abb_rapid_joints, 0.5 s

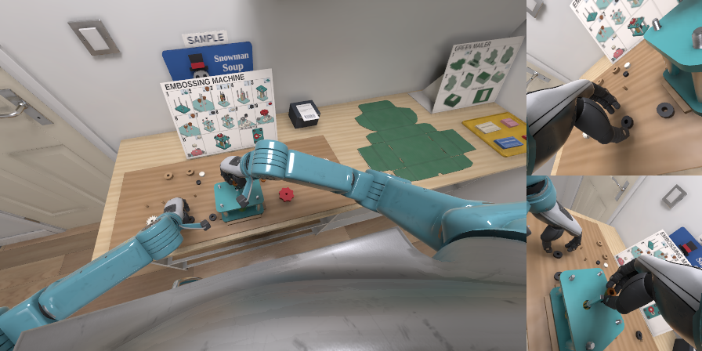R joints 40 22 -61 121 22 -82 37, 393 -2 155, 3 3 -100, 81 59 4, 12, tips 15 35 123, 24 62 124, 5 62 124. L joints 22 42 -64 124 -6 -86 83, 365 184 50, 5 1 -100, -97 -24 -5, 40, tips 15 -19 124, 24 -74 125, 6 -74 125. Torso joints 381. Base. Camera 112 -17 623, 52 -13 -85, -24 -97 0
T_ROB_R: MoveAbsJ [40.0,22.1,-61.3,120.6,21.8,-81.7,36.6], vmax, fine, tool0;
T_ROB_R: g_MoveTo 12.2;
T_ROB_R: Set_thumb [15.3,34.6,123.4];
T_ROB_R: Set_index [24.1,61.7,124.4];
T_ROB_R: Set_middle [5.4,62.0,124.3];
T_ROB_L: MoveAbsJ [22.1,42.4,-64.2,124.0,-6.0,-85.8,82.9], vmax, fine, tool0;
T_ROB_L: g_MoveTo 39.9;
T_ROB_L: Set_thumb [15.0,-19.3,124.4];
T_ROB_L: Set_index [23.9,-74.0,125.1];
T_ROB_L: Set_middle [6.3,-74.2,125.0];
Set_torso [381.3];
Set_base [0.0,0.0,0.0];

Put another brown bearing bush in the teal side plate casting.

T_ROB_R: MoveAbsJ [39.6,22.2,-61.5,120.1,21.4,-81.1,36.5], vmax, fine, tool0;
T_ROB_R: g_MoveTo 0.0;
T_ROB_R: Set_thumb [17.3,52.3,116.6];
T_ROB_R: Set_index [22.2,52.3,121.1];
T_ROB_R: Set_middle [5.5,53.2,120.5];
T_ROB_L: g_MoveTo 39.8;
T_ROB_L: Set_thumb [15.2,-19.2,124.2];
T_ROB_L: Set_index [24.0,-74.2,125.1];
T_ROB_L: Set_middle [6.3,-74.6,125.1];
